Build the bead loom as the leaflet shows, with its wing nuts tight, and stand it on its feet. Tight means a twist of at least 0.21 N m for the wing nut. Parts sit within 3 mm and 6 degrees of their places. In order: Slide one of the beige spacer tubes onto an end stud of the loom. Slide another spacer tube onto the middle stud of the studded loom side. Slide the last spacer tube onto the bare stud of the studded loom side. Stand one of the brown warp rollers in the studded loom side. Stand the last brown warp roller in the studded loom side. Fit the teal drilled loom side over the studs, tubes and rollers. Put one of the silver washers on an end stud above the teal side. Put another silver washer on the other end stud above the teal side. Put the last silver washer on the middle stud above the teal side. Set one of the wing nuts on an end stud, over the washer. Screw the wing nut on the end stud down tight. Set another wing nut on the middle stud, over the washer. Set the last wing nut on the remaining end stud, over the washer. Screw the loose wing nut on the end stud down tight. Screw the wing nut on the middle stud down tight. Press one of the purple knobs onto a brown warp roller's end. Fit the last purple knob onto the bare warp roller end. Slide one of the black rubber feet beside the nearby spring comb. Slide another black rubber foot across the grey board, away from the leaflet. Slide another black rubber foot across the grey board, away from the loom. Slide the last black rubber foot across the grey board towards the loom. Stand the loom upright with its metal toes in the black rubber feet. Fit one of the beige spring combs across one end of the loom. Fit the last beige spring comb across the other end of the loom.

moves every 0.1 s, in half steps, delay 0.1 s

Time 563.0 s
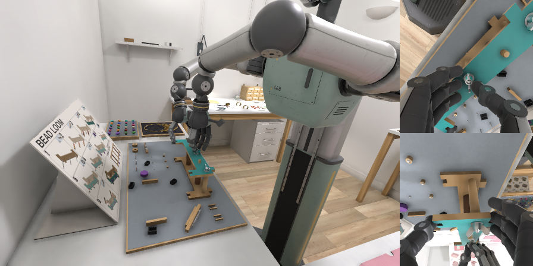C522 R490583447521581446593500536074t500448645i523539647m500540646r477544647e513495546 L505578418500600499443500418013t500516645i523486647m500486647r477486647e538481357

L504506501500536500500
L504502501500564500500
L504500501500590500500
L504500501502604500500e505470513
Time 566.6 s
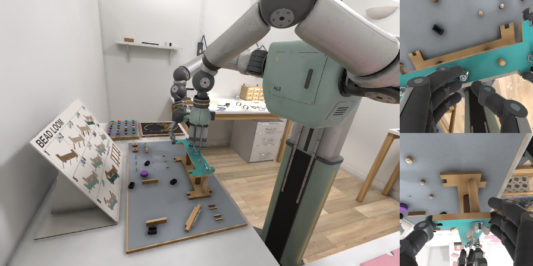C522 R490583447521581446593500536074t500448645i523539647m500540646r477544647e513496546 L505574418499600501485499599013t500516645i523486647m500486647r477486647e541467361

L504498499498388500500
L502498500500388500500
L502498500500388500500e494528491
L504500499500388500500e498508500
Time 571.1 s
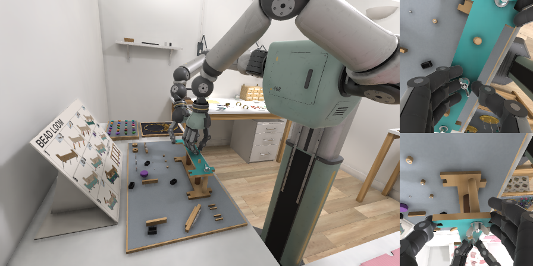C522 R490583447521581446593500536074t500448645i523539647m500540646r477544647e513496546 L505578418500600500581500558013t500516645i523486647m500485647r477486647e542461368

L504480499500438502500
L502488498500416500500
L502494498500398500500
L502498498500390500500
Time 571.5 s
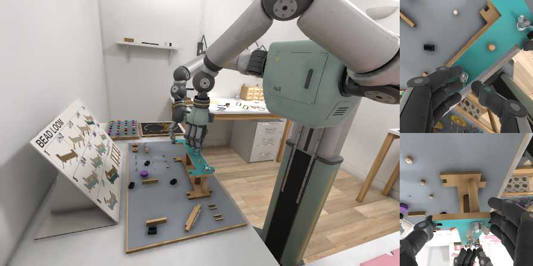C522 R490583447521581446593500536074t500448645i523539647m500540646r477543647e513496546 L505574418499600500537500593013t500516645i523486647m500486647r477486647e542464363

L504500499500388500500
L504500499500388500500
L502498500500388500500
L502498500500388500500
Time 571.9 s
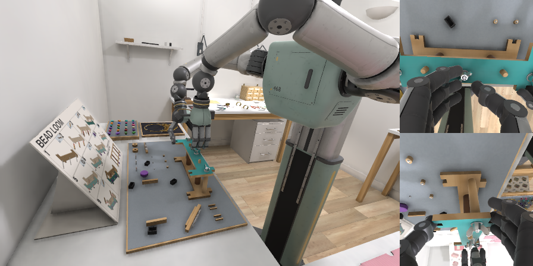C522 R490583447521581446593500536074t500448645i523539647m500540646r477543647e513496546 L505574418499600500455500590013t500516645i523486647m500486647r477486647e540472359

L502500500500388500500e492526493
L502500500500388500500e498506502
L502498500500388500500e499504504
L504498501500390500500e499500504
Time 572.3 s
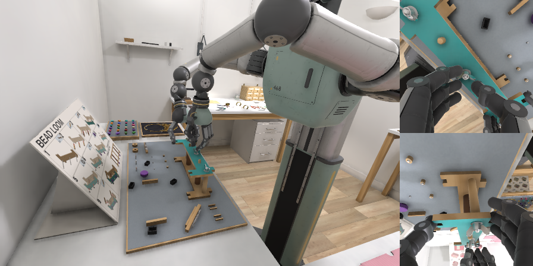C522 R490583447521581446593500536074t500448645i523539647m500540646r477544647e513495546 L504574418500600500407500535013t500516645i523486647m500486647r477486647e539474358

L504498499500388500500e499498504
L504498499500388500500e499498504
L502500500500392500500
L502502500500414500500
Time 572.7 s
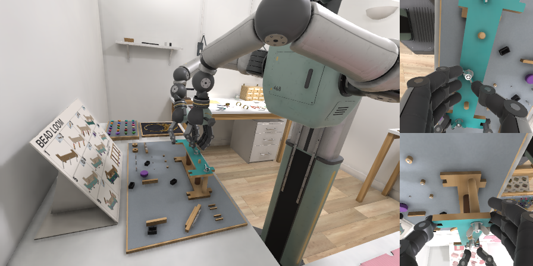C522 R490583447521581446593500536074t500448645i523539647m500540646r477543647e513495546 L505574418500600500416500446013t500516645i523486647m500486647r477486647e539475358

L503506497500438500500
L503512497500466500500
L504518499
L504520499
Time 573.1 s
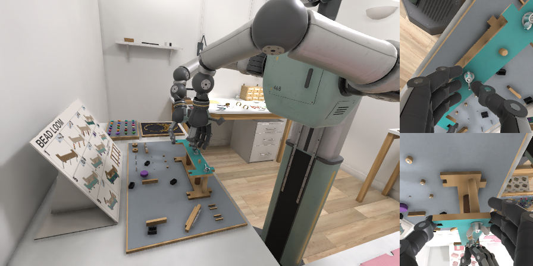C522 R490583447521581446593500536074t500448645i523539647m500540646r477543647e513495546 L505576418500600500443500418013t500516645i523486647m500486647r477486647e538480357

L502516500500504500500
L502510500500522500500
L504506501500548500500
L504502501500576502500
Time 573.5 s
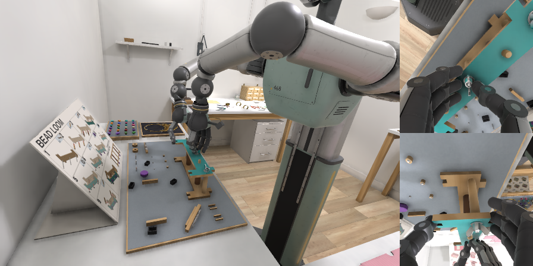C522 R490583447521581446593500536074t500448645i523539647m500540646r477544647e513495546 L505579418501600499434500425013t500517645i523486647m500486647r477486647e538480358

L504498501500596502500
L504498499500608500500
L502498502500608500500
L502498502500608500500
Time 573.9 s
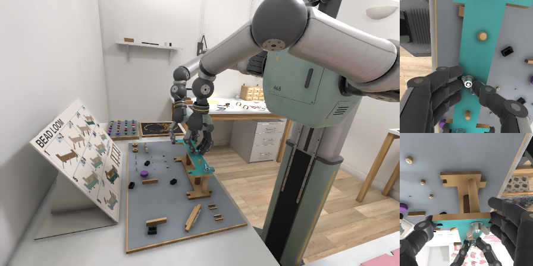C522 R490583447521581446593500536074t500448645i523539647m500540646r477544647e513495546 L505579418500600499401500487013t500517645i523486647m500486647r477486647e538474360

L502498502500610500500
L502498502500608500500
L504498499500606500500e509466525
L504498499500608500500
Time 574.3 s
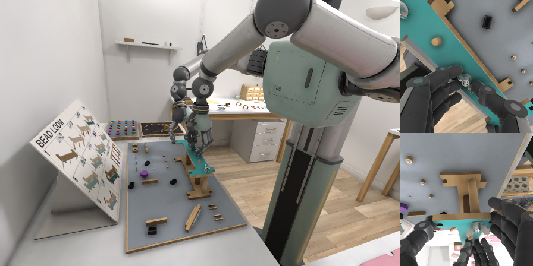C522 R490583447521581446593500536074t500448645i523539647m500540646r477544647e513495546 L505579418500600500422500563013t500516645i523485647m500485647r477486647e540467364

L502498500500608500500
L500498498500606500500e503486512
L500498498500608502500e501494506
L500500498502608502500e500500502
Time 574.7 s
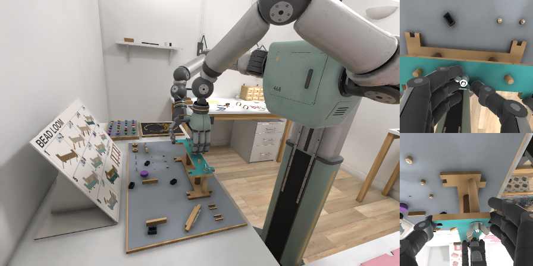C522 R490583447521581446593500536074t500448645i523539647m500540646r477543647e513495546 L505579418500600500482500598015t500516645i523485647m500484647r477486647e541463367

L500500500500608500500e501500504
L500500500500608500500e498506500
L500500502500604500500e499498506
L502500502500586500500
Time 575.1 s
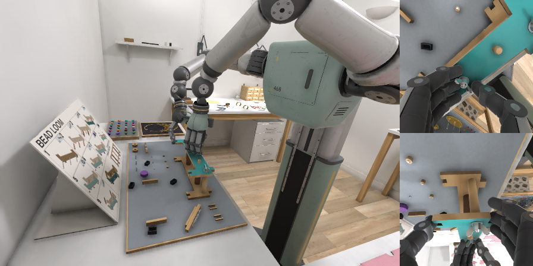C522 R490583447521581446593500536074t500448645i523539647m500540646r477543647e513496546 L505579418500600500558500581015t500516645i523486647m500484647r477486647e542463367

L504498501500562500500
L504498501502534500500
hold
hold
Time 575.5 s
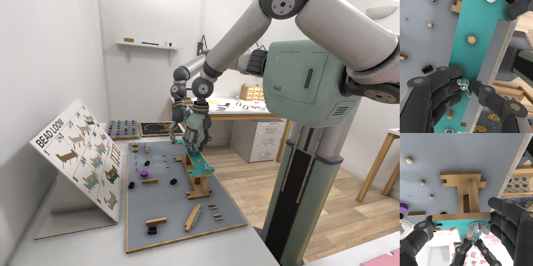C522 R490583447521581446593500536074t500448645i523539647m500540646r477543647e513495546 L505579418500600501590500544014t500516645i523486647m500484647r477486647e542460369

hold
L504498499500486500500
L504496499500472500500
L504488499500468500500
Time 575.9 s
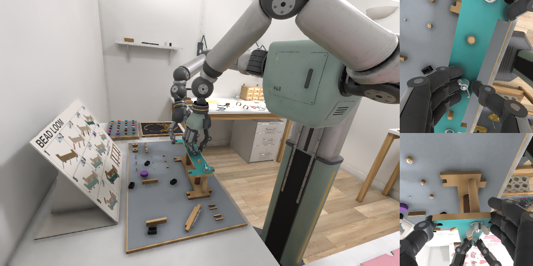C522 R490583447521581446593500536074t500448645i523539647m500540646r477543647e513495546 L505579418500600501588499547014t500516645i523486647m500485647r477486647e542460368

L504480499500464500500
L504476499500452500500
L502478500500438500500
L502486498498416500500
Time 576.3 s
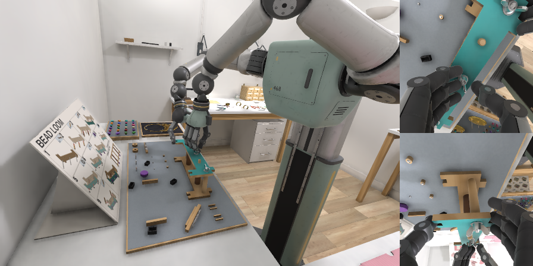C522 R490583447521581446593500536074t500448645i523539647m500540646r477543647e513495546 L505575419500600501566499575013t500516645i523486647m500486647r477486647e542461365

L502494498498396500500
L502500500500390500500
L502500500500388500500
L502500498500388500500
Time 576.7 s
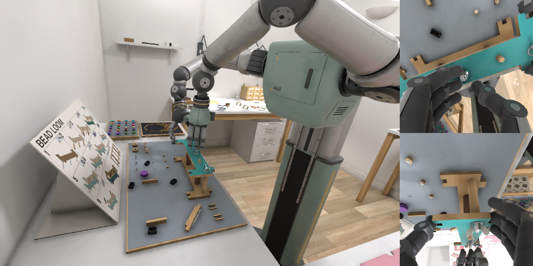C522 R490583447521581446593500536074t500448645i523539647m500540646r477543647e513495546 L505574418500600500507500600013t500516645i523486647m500486647r477486647e541466362

L504498499500388500500
L504498499500386500500
L502500500498386500500e495522497
L502500500498388500500e499506504
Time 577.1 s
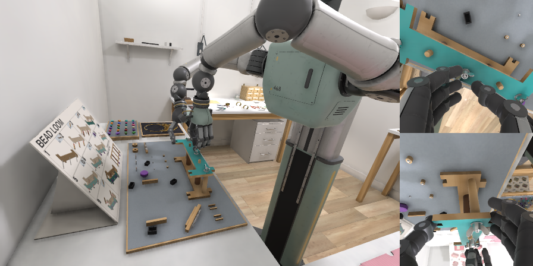C522 R490583447521581446593500536074t500448645i523539647m500540646r477543647e513496546 L505574418500600500423500563013t500516645i523486647m500486647r477486647e539474358

L502498500500388500500e498502502
L504498499500388500500e498500500
L504500499500386500500e498504502
L504500499500388500500e499502504
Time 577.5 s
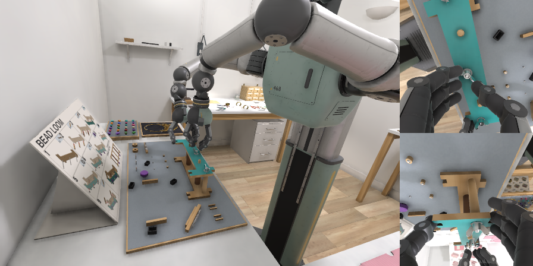C522 R490583447521581446593500536074t500448645i523539647m500540646r477543647e513495546 L505574418500600499401500484013t500516645i523486647m500486647r477486647e539475358

L502498500500392500500e501498504
L502500500500412500500e501496506
L504506499500440500500e498506502
L503512497500468500500
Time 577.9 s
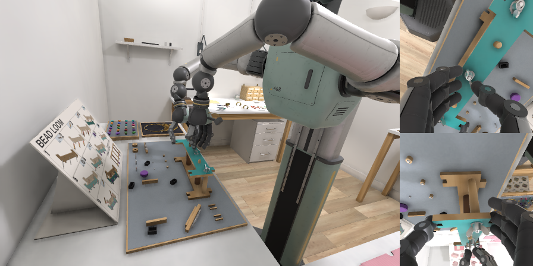C522 R490583447521581446593500536074t500448645i523539647m500540646r477543647e513496546 L505574418500600500432500427013t500516645i523486647m500486647r477486647e539474358

L503518497500488500500
L502520500
L502516502500504502500
L502508502500524502500
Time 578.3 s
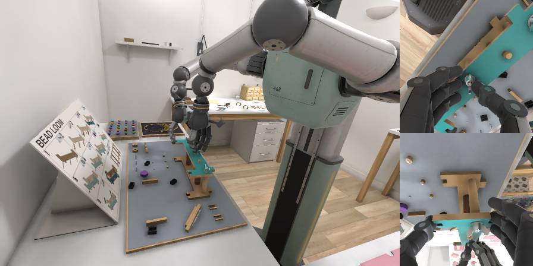C522 R490583447521581446593500536074t500448645i523539647m500540646r477543647e513496546 L505578418501600499444500417013t500516645i523486647m500486647r477486647e538477358

L504506501500548500500
Ri500505500m500504500r500501500 L504504501500576500500
L504502501500596500500
L504500499500606500500
